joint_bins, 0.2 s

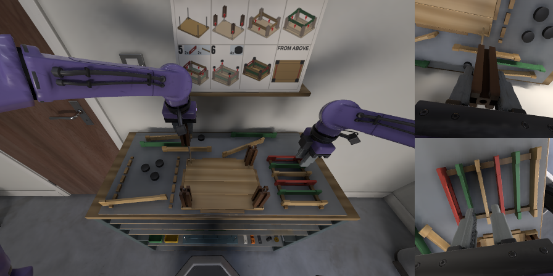R joints 158 60 18 112 -40 -88 -34, 451 -360 132, 0 0 -100, -100 2 0, 26. L joints 149 13 41 98 -25 -69 69, 524 75 225, 26 1 -97, 3 100 1, 36. Torso joints 755. Base. Camera 130 -2 591, 69 -1 -72, -1 -100 0

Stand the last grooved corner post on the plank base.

128 128 128 128 128 128 128 72 127 126 127 129 126 132 128 0 128 128 128 128
